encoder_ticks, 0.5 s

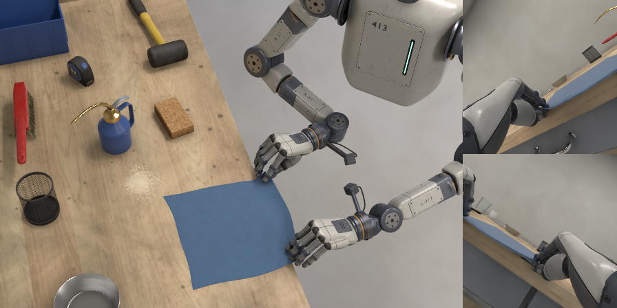R joints 5 32 -72 112 -74 -103 99, 365 -166 13, 70 -39 -60, 51 -31 80, 0, tips 17 39 125, 25 48 125, 4 51 126, -13 47 121, -28 49 110. L joints 15 21 -39 83 -15 9 40, 523 -14 12, 62 -50 -60, -46 38 -80, 0, tips 16 -39 125, 26 -50 126, 5 -49 127, -13 -47 122, -28 -49 110. Torso joints 637. Camera 1385 273 1436, -56 -29 -77, -47 88 1
2104,2413,1228,3318,1202,882,3174,0,17,39,125,25,48,125,4,51,126,-13,47,121,-28,49,110,2224,2281,1604,2993,1876,2149,2506,0,16,-39,125,26,-50,126,5,-49,127,-13,-47,122,-28,-49,110,637

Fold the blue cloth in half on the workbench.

2059,2410,1334,3452,1299,921,3048,0,18,66,113,19,34,119,5,42,122,-13,47,121,-28,49,110,2366,2392,1428,3104,1963,1929,2599,0,18,-67,113,20,-36,119,5,-40,121,-13,-47,122,-27,-49,110,637
